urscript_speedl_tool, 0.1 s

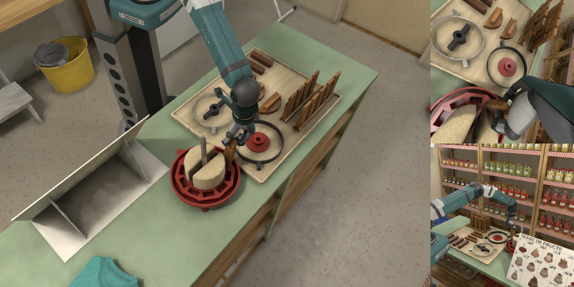R 46 862 572, -49 80 -35, 70 60 39, 8, tips 18 31 106, 18 62 107, 6 45 62. Base. Camera 992, 0 83 56, 100 0 0

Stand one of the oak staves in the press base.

speedl(in_tool([-0.005, -0.021, 0.029, -0.04, 0.14, 0.06]), a=5)
rq_move(255)
set_thumb([0.000, 0.000, 0.000])
set_index([0.000, 0.000, 0.000])
set_middle([0.000, 0.000, 0.000])
set_base([0.000, 0.000, 0.00])
